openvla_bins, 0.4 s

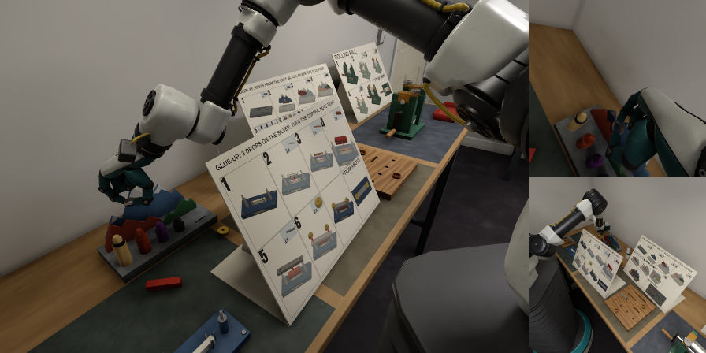R -269 56 580, -3 86 52, -98 -11 13, 10, tips 17 28 107, 18 61 108, 7 44 64, -10 43 57, -22 41 52. Base. Camera 1345, -4 -85 -52

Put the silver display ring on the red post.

136 158 135 131 124 119 15 128 128 128 128 128 128 128 128 128 128 128 128 128 128 128 128 128 128
